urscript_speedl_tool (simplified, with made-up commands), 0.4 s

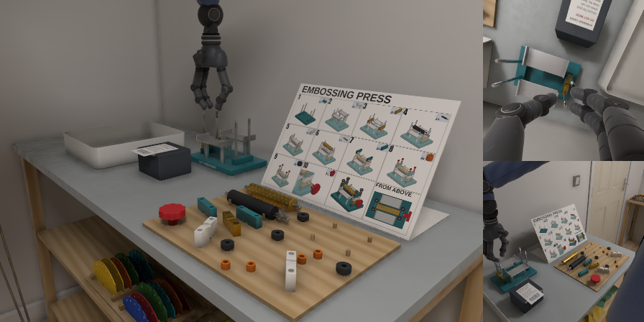R -91 203 1282, 0 100 0, -83 0 56, 22, tips 0 -23 177, 15 21 178, -15 21 178. Base. Camera 389, 0 29 96, 100 0 0

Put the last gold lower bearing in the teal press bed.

speedl(in_tool([0.102, -0.089, -0.019, -0.01, 0.01, -0.73]), a=5)
rq_move(218)
set_thumb([0.000, 0.000, 0.000])
set_index([0.000, 0.000, 0.000])
set_middle([0.000, 0.000, 0.000])
set_base([0.000, 0.000, 0.000])
